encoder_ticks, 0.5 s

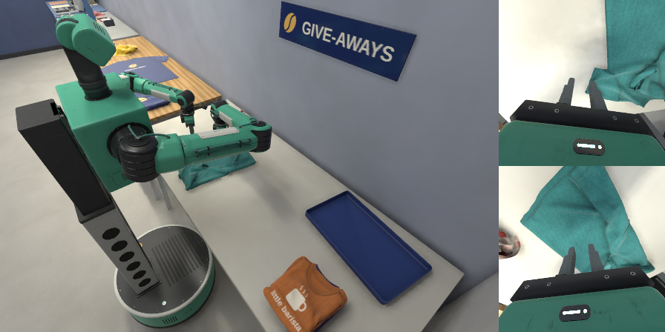R joints 80 9 -100 92 -100 79 -61, 521 67 114, 0 0 -100, -57 -82 0, 26. L joints 52 59 -71 126 66 -89 40, 434 257 112, 0 0 -100, -41 -91 0, 30. Torso joints 708. Base. Camera 3 -874 950, 43 59 -69, 80 -59 0
2961,2151,913,3090,907,2947,1353,26,2640,2714,1237,3480,2798,1034,2505,30,708,0,0,2048

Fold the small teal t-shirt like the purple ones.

2959,2046,922,2843,948,2937,998,26,2589,2722,1225,3553,2745,1035,2644,30,708,0,0,2048
